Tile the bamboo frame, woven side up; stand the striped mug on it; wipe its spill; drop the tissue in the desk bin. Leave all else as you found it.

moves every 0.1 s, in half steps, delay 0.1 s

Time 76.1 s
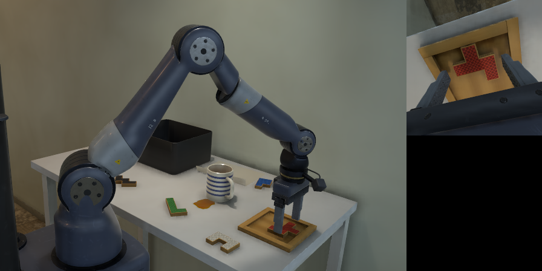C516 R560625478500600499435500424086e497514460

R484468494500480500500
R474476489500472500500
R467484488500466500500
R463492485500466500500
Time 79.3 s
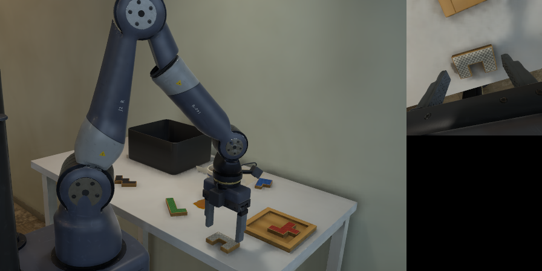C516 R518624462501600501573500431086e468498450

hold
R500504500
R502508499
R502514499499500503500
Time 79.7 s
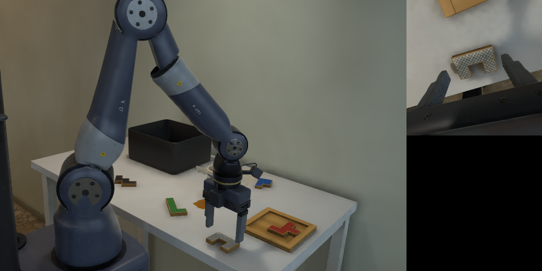C516 R518625462501600501572500431086e468498450

R499516498
R500518500
R500518500
R500514500
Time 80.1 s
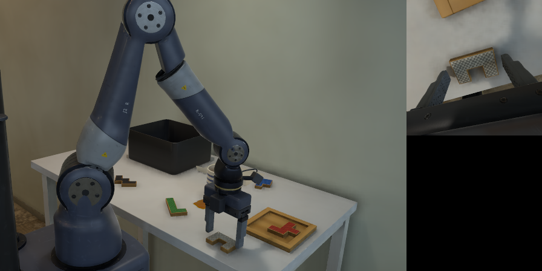C516 R518628462500600500573500431086e472499451

R499508498
R499504498
hold
R500500500
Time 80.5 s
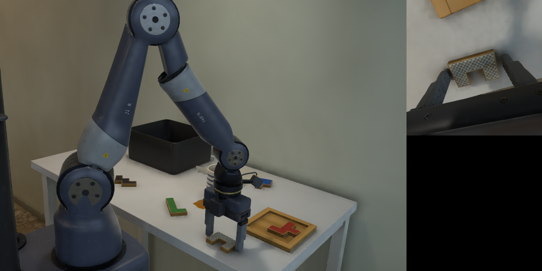C516 R518630462500600500572500431086e474500451

R500500500500500500497
hold
R500500500500500500497
R500500500500500500497
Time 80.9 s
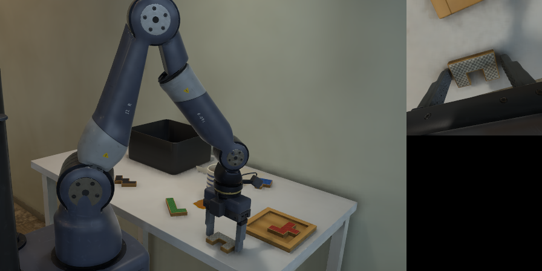C516 R518630462500600500572500431082e474500451

hold
R500498500500500500497
hold
R499500498500500500497
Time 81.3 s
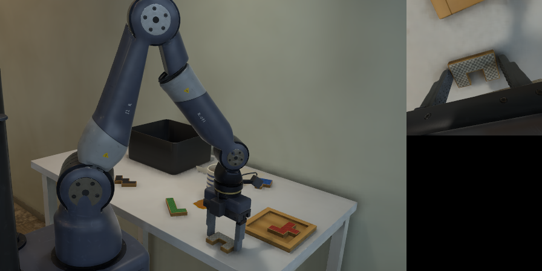C516 R518630462500600500572500431077e474500452

R499500498
R500500500500500500497
hold
R500500500500500500497
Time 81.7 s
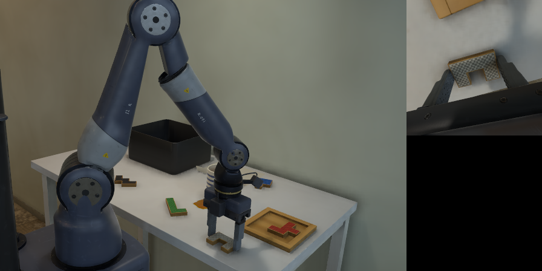C516 R518630462500600500572500431071e474500451

hold
R499498498500500500497
R499498498500500500497
R498500501
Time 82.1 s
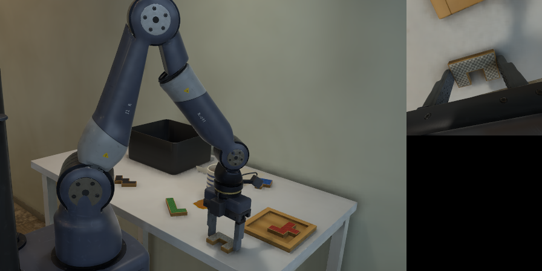C516 R518630462500600500573500431071e474500451

R498500501500500500497
hold
hold
R500486500
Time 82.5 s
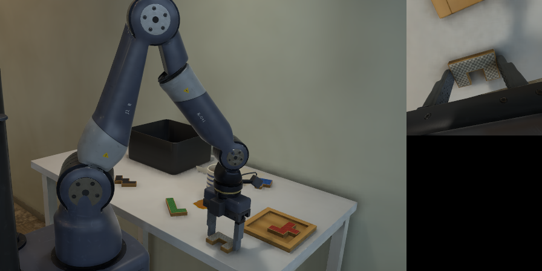C516 R518630462500600500573500431071e474500452

R503472501
R511458506
R524454511500498500500
R544468521
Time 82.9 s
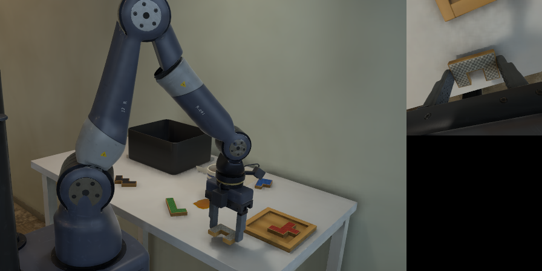C516 R520623463500600500573500431071e470498451

R560484529500498500500
R569498534500498500500
R571502533
R571502533502498499500
